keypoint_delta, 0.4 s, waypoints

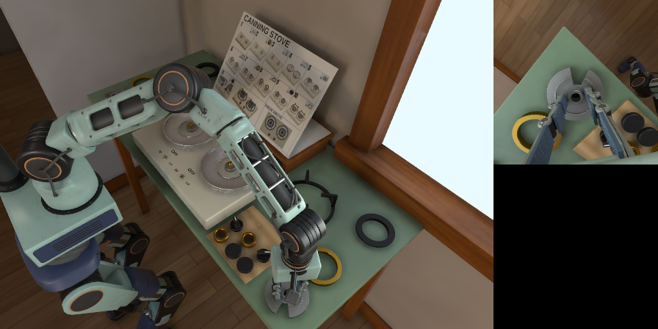R 107 858 346, 0 100 0, -100 0 -10, 37. Base. Camera 895, 1 75 66, 100 -1 0

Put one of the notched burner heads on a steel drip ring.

R500502500463501496537501503 B500500500
